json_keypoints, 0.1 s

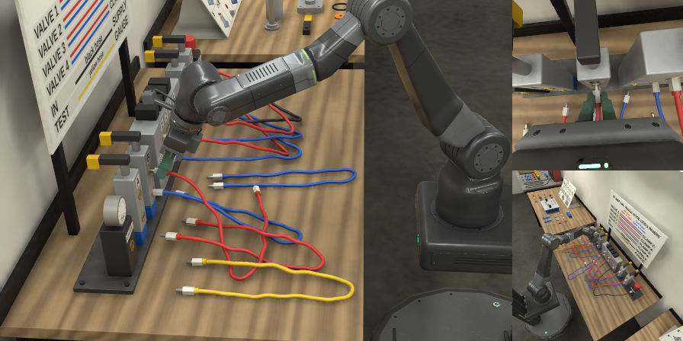R 722 204 127, 45 2 -89, 2 -100 -1, 13. Base. Camera 302 1563 1025, 14 -83 -54, -99 -13 -5
{"arm": {"points": [667.3, 202.5, 234.2, 721.6, 221.0, 127.5, 722.2, 187.6, 127.2]}, "base": [0.0, 0.0, 0.000]}

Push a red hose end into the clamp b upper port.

{"arm": {"points": [660.6, 203.4, 236.3, 714.8, 215.0, 129.4, 715.1, 195.0, 129.2]}, "base": [0.3, 0.0, 0.000]}
